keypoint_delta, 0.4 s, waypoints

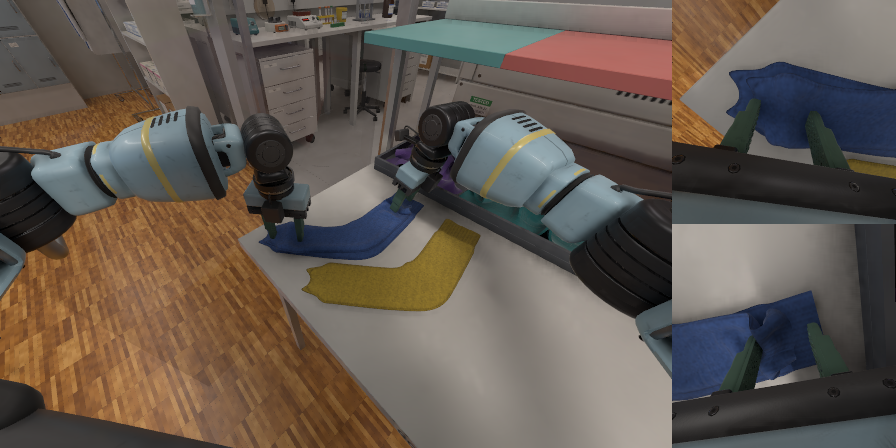R 165 386 454, -14 98 15, 73 0 68, 50. L -107 387 347, 0 100 0, 99 0 -14, 50. Base. Head 9 46. Camera 1207, 0 72 70, 100 0 0

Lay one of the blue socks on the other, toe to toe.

R500492500503501504496501497 L499500500500500501500500501 B500500500
